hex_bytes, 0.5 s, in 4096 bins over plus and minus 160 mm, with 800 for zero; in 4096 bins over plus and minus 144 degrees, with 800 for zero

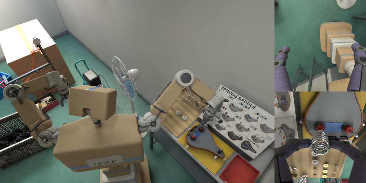R 393 1040 543, 0 100 0, -76 0 -65, 32, tips 0 -25 130, 0 23 131. L -527 939 682, 0 100 0, 99 0 13, 126, tips 0 75 146, 0 -74 147. Base. Camera 1203, -5 77 63, 100 7 0

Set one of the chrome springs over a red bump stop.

80A7FE8E9800800800DC6800800800800800800800800800800800800000800800800800800800800800800
